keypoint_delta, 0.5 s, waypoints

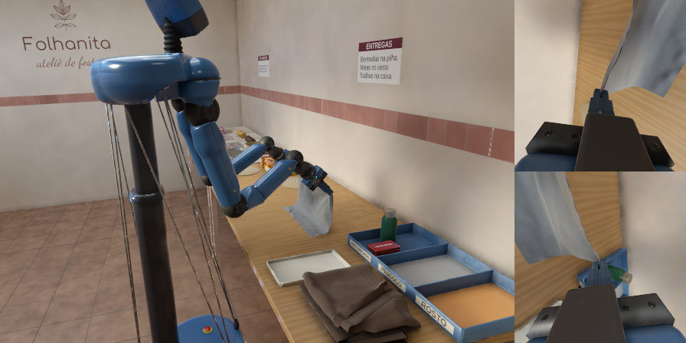R 287 521 1468, 68 71 20, 68 -71 20, 2. L 184 524 1805, 67 71 21, -68 70 -21, 2. Base. Camera 720, -1 28 96, 100 4 0

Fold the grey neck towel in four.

R530534510503497502497503500 L528533509503497500497503498 B500500500
